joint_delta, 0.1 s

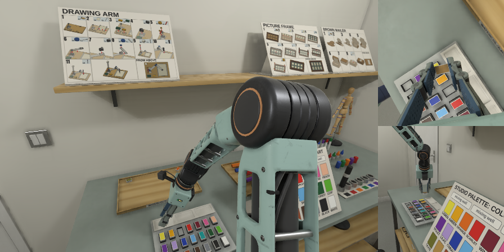R joints 33 21 27 121 26 37 -100, 468 47 99, 15 40 -90, 95 -32 2, 29. Torso joints 344. Base. Camera 7 105 667, 87 -30 -39, -33 -95 0

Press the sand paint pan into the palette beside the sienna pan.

R545480518542490533401490
